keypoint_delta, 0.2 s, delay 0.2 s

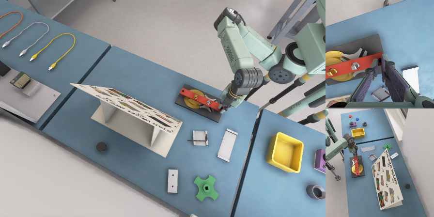R 302 716 323, 0 100 0, 74 0 -67, 8. Base. Camera 776, 2 92 40, 100 -2 0

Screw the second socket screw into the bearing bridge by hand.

R499501501509500501491500498 B500500500
